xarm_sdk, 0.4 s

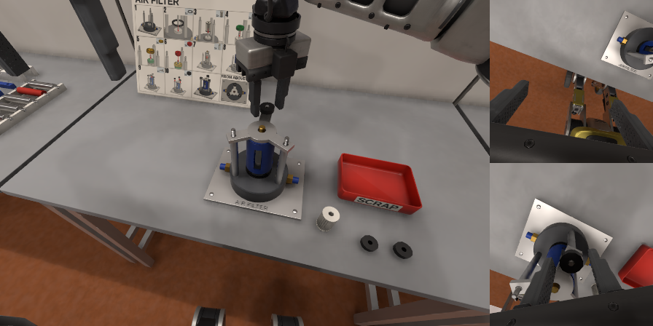R 470 -8 179, 0 0 -100, 52 -85 0, 45. L 331 229 314, 0 0 -100, 0 -100 0, 110. Base. Head 5 50. Camera 117 7 420, 64 6 -77, 9 -100 0
right.set_servo_cartesian([469.9, -7.8, 178.9, 180.0, -0.1, 31.2])
right.set_gripper_position(349)
left.set_servo_cartesian([331.4, 229.5, 313.9, 179.9, 0.0, 0.0])
left.set_gripper_position(850)
base.move(0.0, 0.0, 0.0)
head.move(4.9, 50.0)

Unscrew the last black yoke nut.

right.set_servo_cartesian([469.9, -7.8, 178.8, 179.9, -0.1, 7.4])
head.move(4.9, 49.9)
